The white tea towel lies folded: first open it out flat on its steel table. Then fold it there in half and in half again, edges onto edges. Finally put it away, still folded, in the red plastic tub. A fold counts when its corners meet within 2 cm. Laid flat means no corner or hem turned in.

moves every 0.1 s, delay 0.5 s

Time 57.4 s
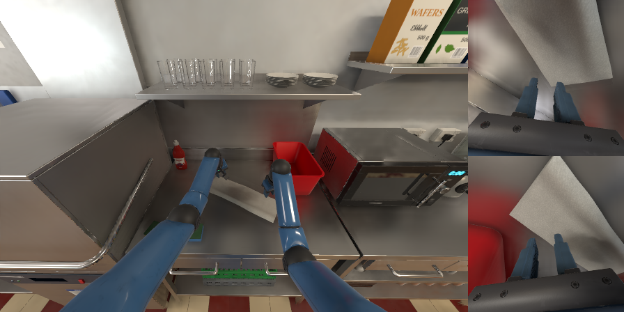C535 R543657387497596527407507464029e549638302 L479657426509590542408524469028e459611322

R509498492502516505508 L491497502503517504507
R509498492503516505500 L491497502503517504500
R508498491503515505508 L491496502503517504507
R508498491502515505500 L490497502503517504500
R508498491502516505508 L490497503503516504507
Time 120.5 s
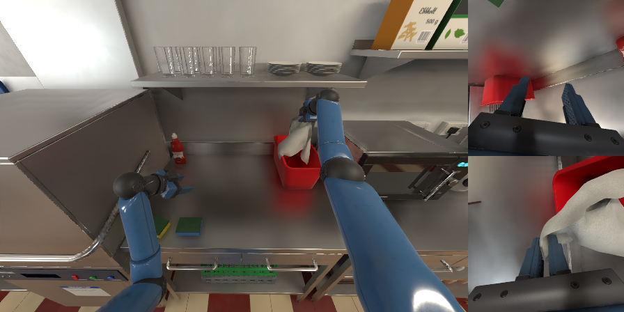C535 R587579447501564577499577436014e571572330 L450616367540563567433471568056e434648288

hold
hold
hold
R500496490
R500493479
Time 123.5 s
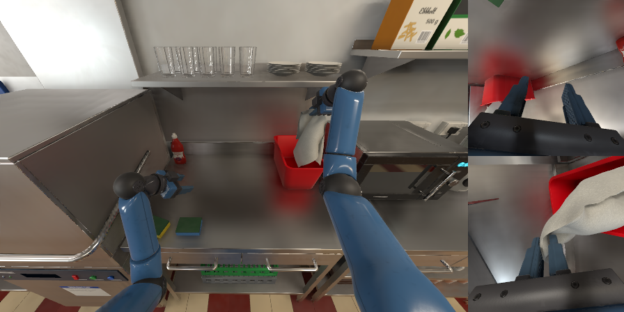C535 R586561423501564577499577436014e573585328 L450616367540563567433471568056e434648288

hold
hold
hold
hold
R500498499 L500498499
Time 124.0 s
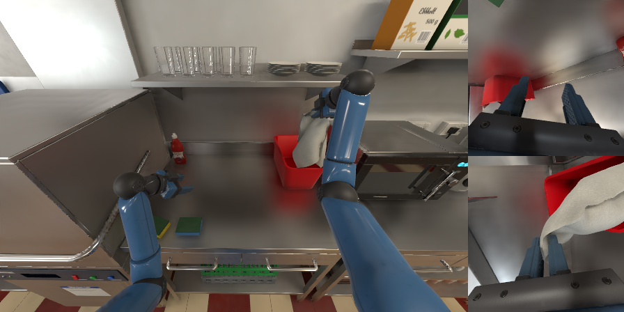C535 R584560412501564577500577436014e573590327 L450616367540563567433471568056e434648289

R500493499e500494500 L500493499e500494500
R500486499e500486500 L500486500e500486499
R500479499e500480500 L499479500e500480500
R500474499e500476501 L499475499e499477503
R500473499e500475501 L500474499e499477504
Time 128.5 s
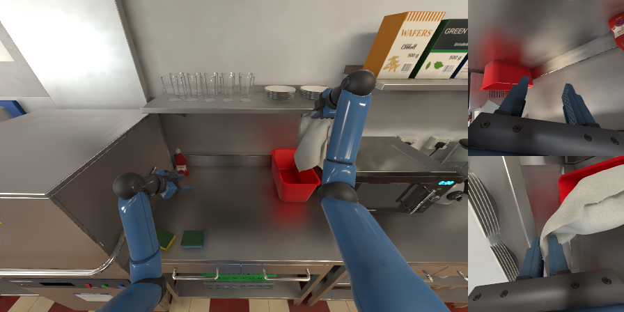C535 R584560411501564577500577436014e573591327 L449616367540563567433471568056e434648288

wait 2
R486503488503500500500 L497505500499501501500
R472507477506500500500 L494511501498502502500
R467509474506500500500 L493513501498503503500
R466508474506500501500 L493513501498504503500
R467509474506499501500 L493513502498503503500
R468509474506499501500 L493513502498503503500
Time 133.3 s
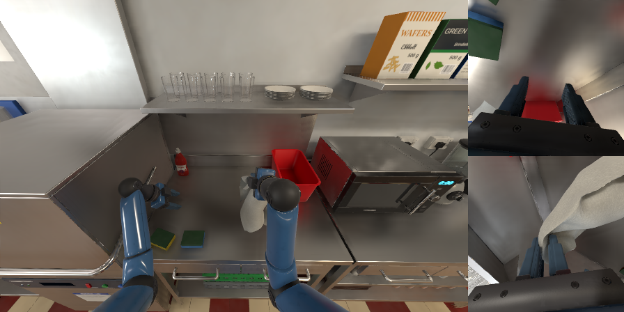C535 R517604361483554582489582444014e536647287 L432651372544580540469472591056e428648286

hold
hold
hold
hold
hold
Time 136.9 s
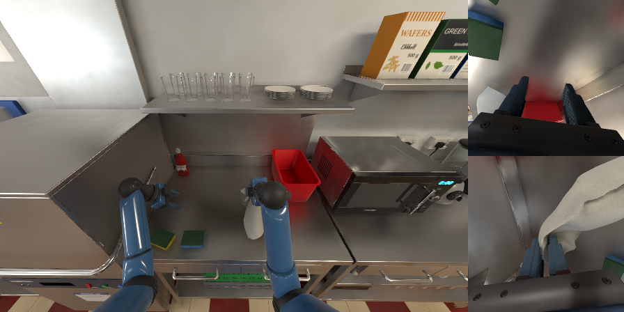C535 R516625367486569571505572431014e538650282 L432651372544580540469472591056e428648287

R497526525496500499500
R498526525496500499500
R498526525497500499500
R497527525498500499500
R496527525499500500500
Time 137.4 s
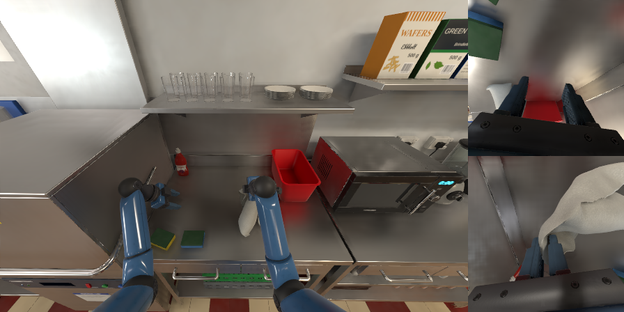C535 R515640381487575565507566425014e539649285 L432651372544580540469472591056e428648286

R496527524499500500500
R497527523499500500500
R497527524499500500500
R497527524499500500500
R497528524499500500500
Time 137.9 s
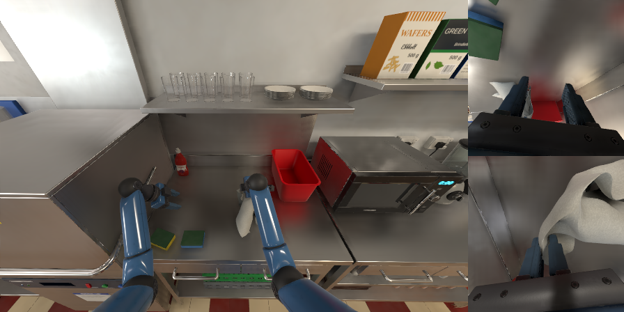C535 R514656395489580559509560421014e539645290 L432651372544580540469472591056e428648286

R496527524499500500500
R496527525499500500500
R496525523499500500512
R498514513
R499503504500500500500
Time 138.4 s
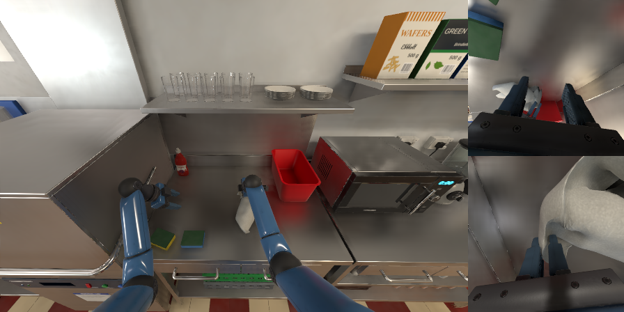C535 R512673409489582557509558419014e537640298 L432651372544580540469472591056e428648286

hold
R500498499500500500521
hold
R500500500
hold
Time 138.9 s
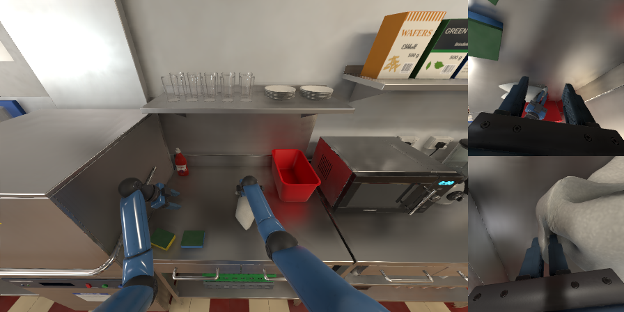C535 R511685419489583555510556418025e536628309 L432651372544580540469472591056e428648286

hold
hold
R500497499
R500483498
R500469497 L501500499
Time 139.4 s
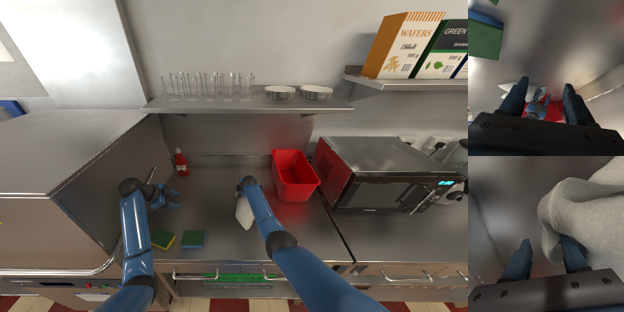C535 R510685419489583555510556418047e535628309 L432651372544580540469472591056e428648286

R502464494 L504500498500500501500
R505467489498500499500 L508501497500500502500
R511474479494499498500 L516503495500499507500
R516480470491497497500 L522504493500497512500
R520483465489497496500 L528505491500496514500
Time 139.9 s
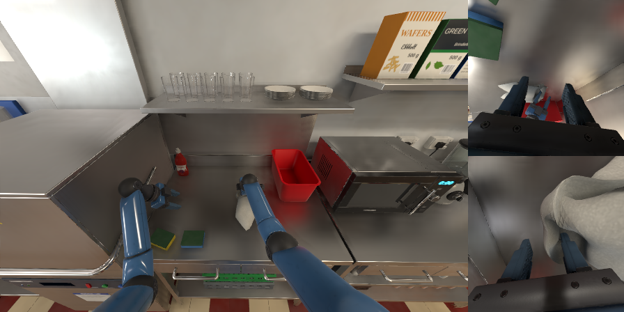C535 R510679418489583555510556418047e535629309 L432651372544580540469472591056e428648286

R522485463488497496500 L530505491500496514500
R522486462488496496500 L530506490500497514500
R521487462489496496503 L530506490500497514500
R522491462491497496500 L530507491500499512500
R524495462494497496508 L530507491499502510504
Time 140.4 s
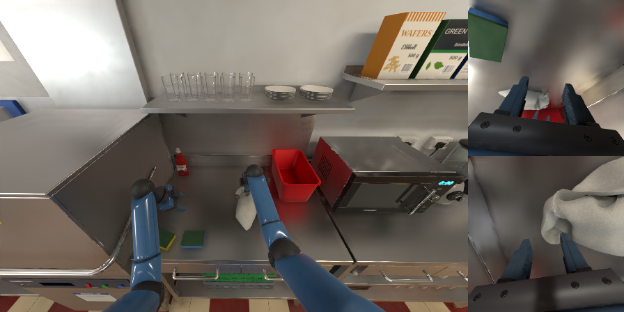C535 R516664407491588546514547413047e538633305 L440653370532585541470468590056e434650284

R525499463499497497500 L531508490498505506500
R526503463503497497505 L531508489498508502507
R526506463504496497500 L531509489498510501500
R526506463505496497506 L531509490498510501503
R526507464505497497500 L531510490497510501500
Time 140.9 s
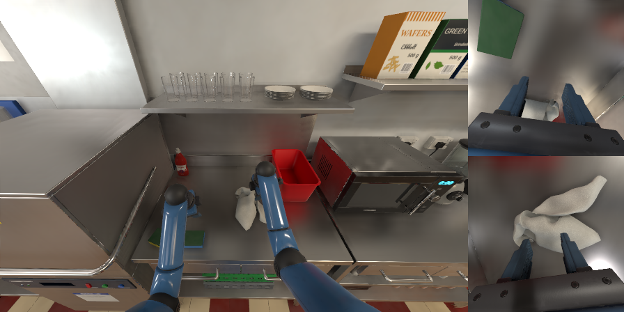C535 R528658386495595529522530407054e542638300 L457656365508590542476461589056e446654279

R525507466505497498500 L529509490497509501500
R516505479 L517505494499506500500
L505501498500502500500
R500500500500500499500
R499500501 L499500501
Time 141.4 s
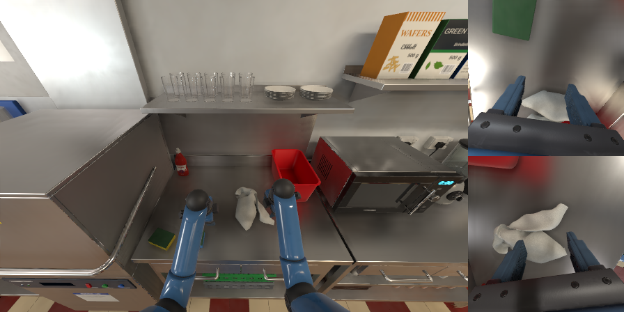C535 R542659366498593536530535411066e548651283 L475661359509592537492464593066e452655275

hold
hold
hold
hold
R501500500 L501499499
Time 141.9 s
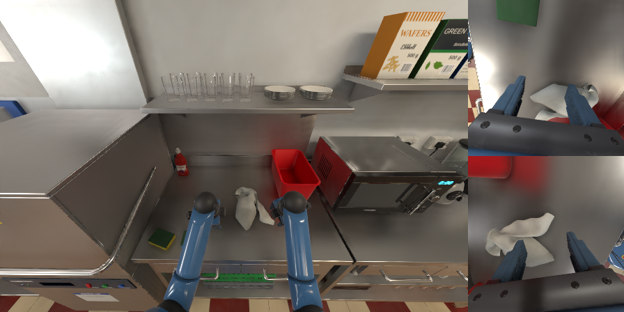C535 R547661358499592540533538413066e550656272 L481663357511593535499465594066e454655274

hold
L500500500
hold
hold
R500508504495498501497 L515507503496499500500
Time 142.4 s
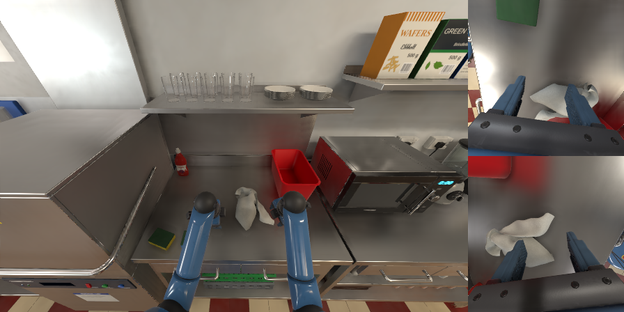C535 R547661358499592540533538413066e550656272 L481663357511593535499465594066e454655274

R500517509491497502500 L529514507491499500497
R502520513490497502500 L534517509490499500500
R502520513490496502495 L535517509491499499500
R501519512491496502500 L534517508491499499500
R500518510491496502497 L533516507491498500500
R500518510491497502500 L533515507491498500500
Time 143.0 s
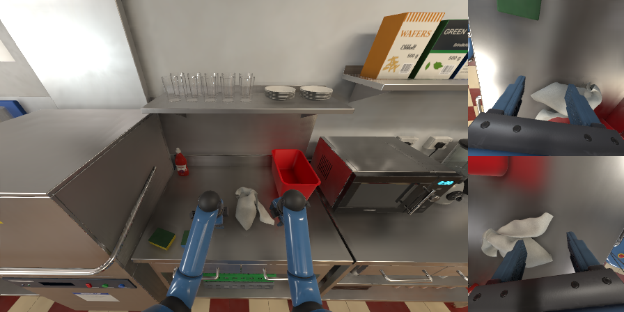C535 R547663360497594535534534412066e551655274 L486666358511595531498469595066e456654276

R501519510491497501500 L532516507491499499497
R501521509491497501500 L525520506493499499500
R501524507492498501500 L517523505495499499500
R500525503493499500500 L509524502
R499524500495500500500 L503523500
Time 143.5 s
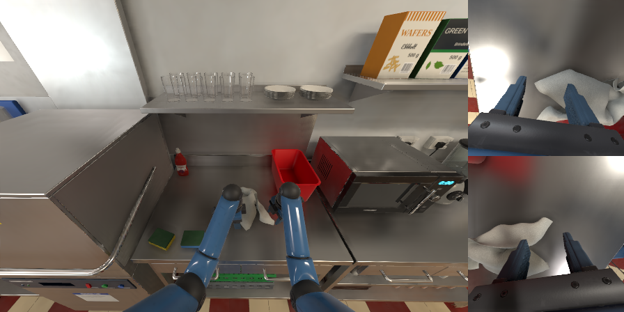C535 R548675366491598516539518410055e552651283 L504675362510599513495488599063e465647286

R499518499498500500500 L499519499
R500513499 L499514499
R500507499 L500507500
R500503500500500500490 L500502501500500500490
R499500502 L500500503
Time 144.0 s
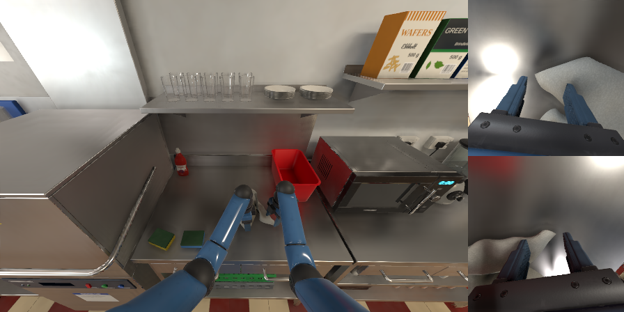C535 R548688370489599499543504410055e552646291 L515688364511599502494498600060e471640293

R499500504500500500481 L499500505500500500480
R498500505 L499500506
R497500504500500500482 L500499506500500500474
R498500504 L500500505
R498500504500500500490 L500500505500500500490
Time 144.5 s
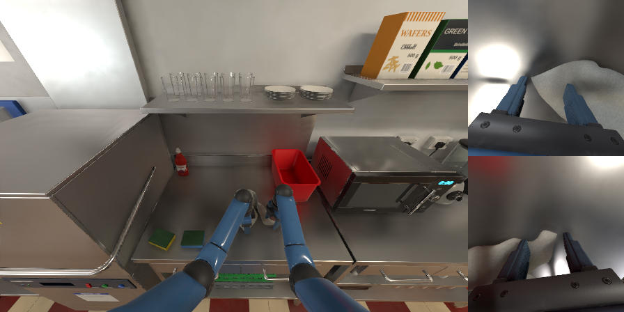C535 R548693370489599498543503410055e553646292 L515693365511599503494498600060e471641293

R498500505 L500499505
R498500505500500500491 L499500505500500500490
R498500504 L499500506
R498501504500500500495 L500500505500500500495
R498500504 L500500505500500500495
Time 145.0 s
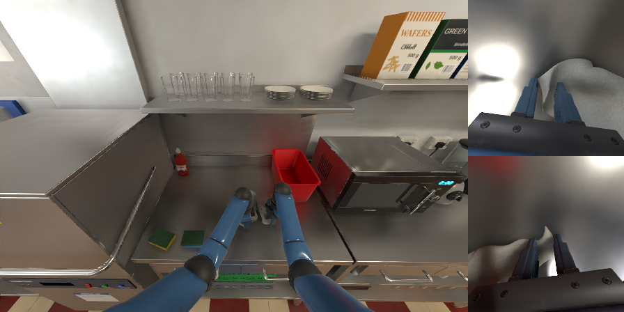C535 R547693372489599498543503410021e552644294 L514693368511599503494498600023e471639295

R498500504 L500500505
hold
hold
R500501500 L499500500
hold
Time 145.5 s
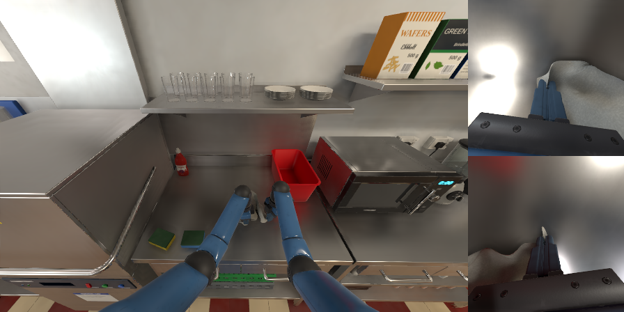C535 R546693375489599498543503410002e552643296 L514693371511599503494498600003e472637298

hold
hold
hold
hold
L500501501
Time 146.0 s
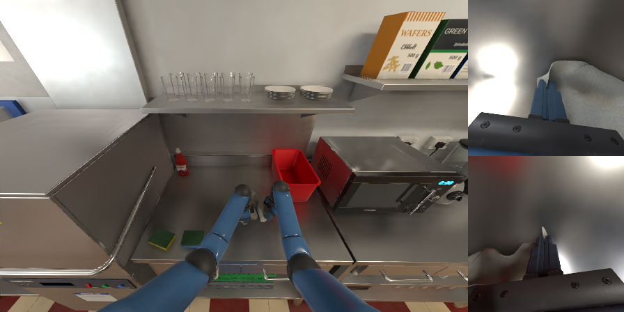C535 R545693376489599498543503410002e552642297 L514693372511599503494498600002e472636299

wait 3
R502484502500501496500 L495485503500503504500
R505468503501501493500 L490468506499505507500
R505462503503501493500 L489462508499505506500
R505464503504502494500 L487464510500505506500
R504465502507502497500 L487465513502507503500
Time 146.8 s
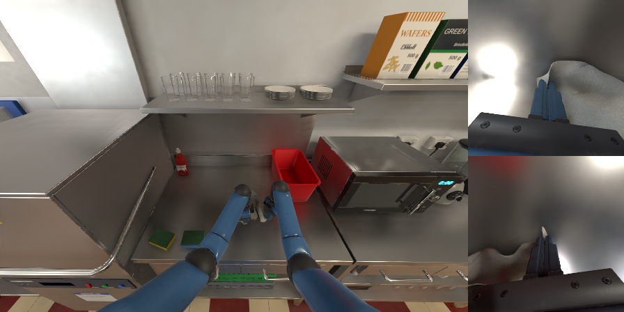C535 R545693376489599499543503410002e552642297 L514693372511599503494498600002e472636299

R504467502511501500500 L486466516503508501500
R503468502512501500500 L485468517503507500500
R503468502512501500500 L485468518503507500500
R503468502512501501500 L486468518504508500500
R503469502512501501500 L486468519504508499500
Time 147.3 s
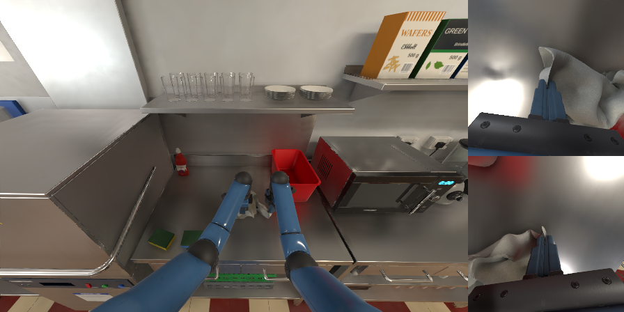C535 R548676377500600504540504409002e550641298 L508676376501600502503498600002e474631303

R503469502512501500500 L485469518504508499500
R503468502512502500500 L485468519504508500500
R503468502513502501500 L485467519504507500500
R503471502512501501500 L486470517504507500500
R502482501507500500500 L492482509
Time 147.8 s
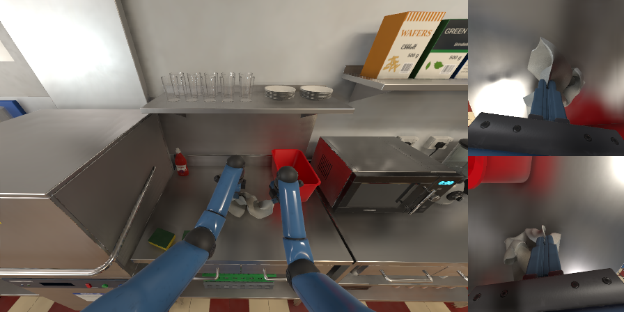C535 R550658378499596527538525411002e551643295 L500658386502600509518491598002e471625310

L498494502
hold
hold
L500500500
hold
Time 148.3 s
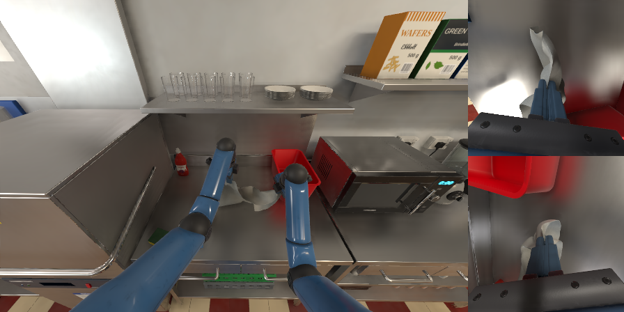C535 R551641379500588548536545418002e552645293 L493641396505599515531484594002e468616317

R499499500
hold
R499500500
hold
hold
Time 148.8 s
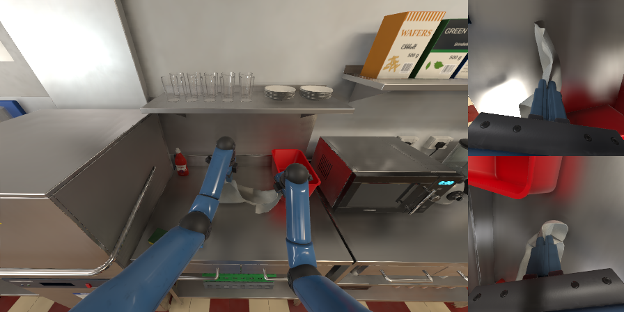C535 R551641379500587548536545419002e551645293 L492641396504599515531484594002e468615318

hold
hold
hold
hold
hold
hold
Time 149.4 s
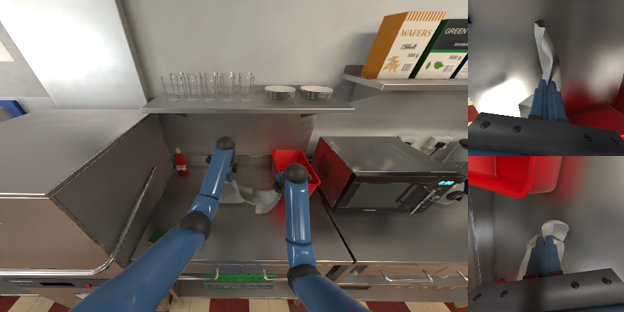C535 R551641380500587548536545418002e551645293 L492641396504599515531484594002e468615318

R500492502502500500500 L492493513505505501500
R501485506503500500500 L484485526509510502500
R501483507504500500500 L481482530510511502500
R500484507504500500500 L481483530511510502500
R500484507504500500500 L481484529512510503500
R501483507504500500500 L482483529511511503500
R502483507504500500500 L482483527511510503500
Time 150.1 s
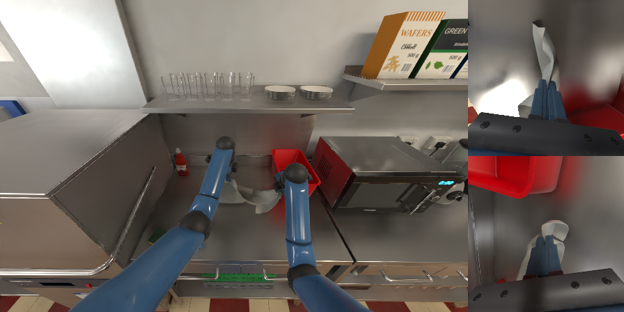C535 R551640380500587549536546419002e551644294 L491640399504598518534481592002e467615318

R502483507503500500500 L483483525511510503500
R502484506503500500500 L484484523510509503500
R502485506503500500500 L485484521510507503500
R504484506503501499500 L485484518509506503500
R505486505503501499500 L485485516508506504500
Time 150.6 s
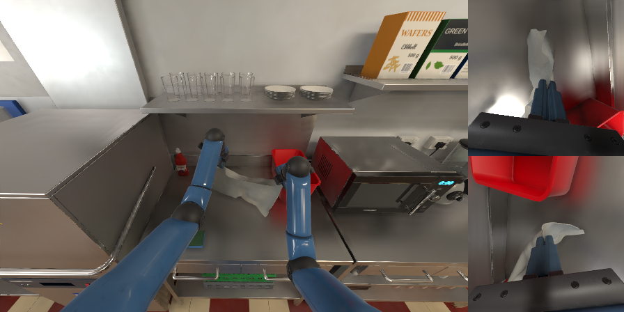C535 R551631384500583555536552422002e552641298 L481631416505593536553467578002e462608323

R502491503 L492491510506504502500
hold
L499499500
R502500499
hold
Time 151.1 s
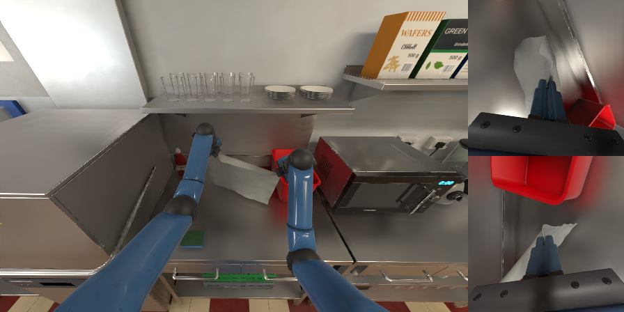C535 R553622388500580560537556426002e552637302 L472622428508585552567457561002e457605326

hold
hold
hold
hold
hold
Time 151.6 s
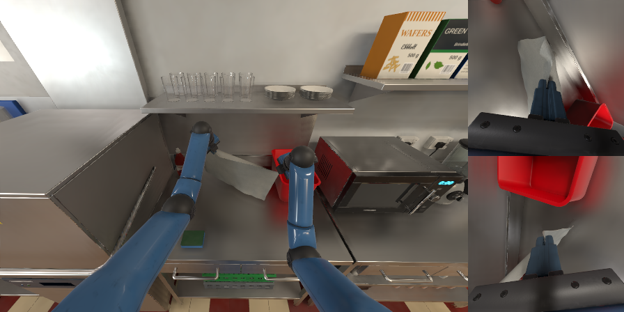C535 R553620389500579562537557427002e552636304 L470620431509583556570455556003e455604326

hold
hold
hold
hold
hold
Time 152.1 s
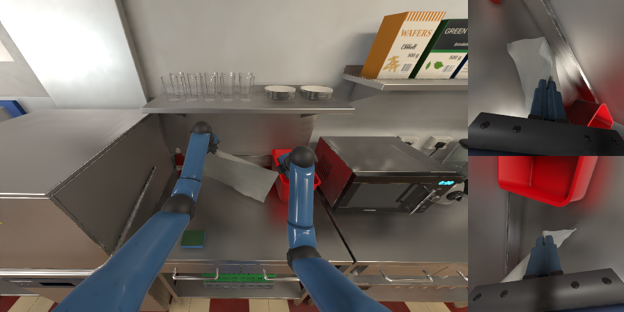C535 R553620389500579562537557427002e552636304 L470619431509583556570455556003e455604326

hold
hold
hold
hold
hold
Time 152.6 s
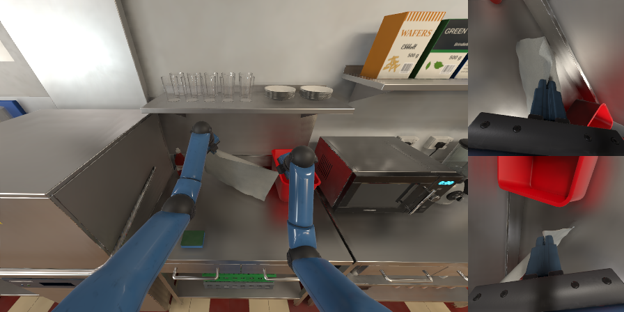C535 R553620389500579562537557427002e552636304 L470619431509583556570455556003e455604326

hold
hold
hold
hold
hold
